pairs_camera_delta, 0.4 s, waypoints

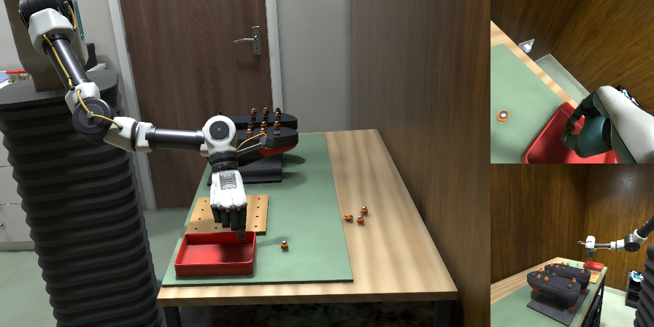R -11 152 1099, 10 92 38, 11 37 -92, 5, tips 15 33 125, 16 61 125, 7 45 63, -10 43 55, -22 42 51. Base. Camera 1439, -9 -92 -38

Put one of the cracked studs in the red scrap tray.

position x=+6 y=+42 z=+23 rotation rx=+0.6 ry=+5.5 rz=+2.3 grip=-5 thumb thumb_x=+1 thumb_y=+18 thumb_z=-6 index index_x=+3 index_y=-16 index_z=-6 ring ring_x=+0 ring_y=+0 ring_z=+0 little little_x=+0 little_y=+0 little_z=+0 | base forward=+0 left=+0 turn_left=+0.0
